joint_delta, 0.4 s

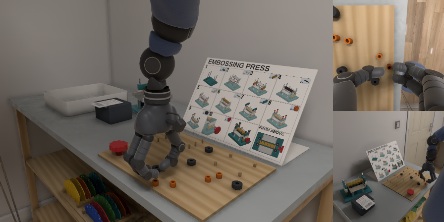R joints 79 71 -125 116 -49 -22 -53, 460 -480 46, -1 0 -100, -100 -2 1, 17, tips 0 -20 158, 15 19 160, -15 19 160. Torso joints 934. Base. Camera 107 -975 389, 58 76 -29, 79 -61 0

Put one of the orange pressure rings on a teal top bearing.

R455495537487504492492501t500500499i500500500m500500500 T501 B500500500
